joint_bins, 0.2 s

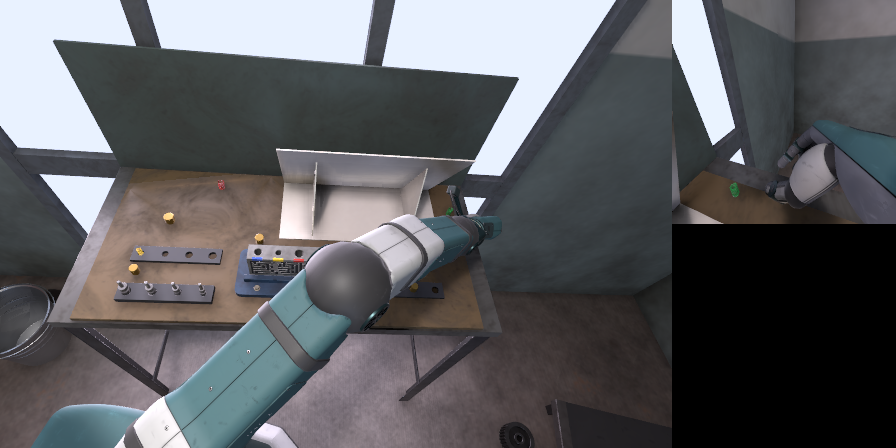R joints 34 56 70 1 56, 736 -420 955, 65 16 -74, 24 -97 0, 13, tips 15 27 124, 15 66 125, 7 43 74. Torso joints 635. Base. Camera 123 -174 1638, 59 8 -80, 25 -96 9

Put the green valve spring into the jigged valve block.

128 126 128 130 128 34 128 128 128 128 128 128 128 128 128 115 128 128 128
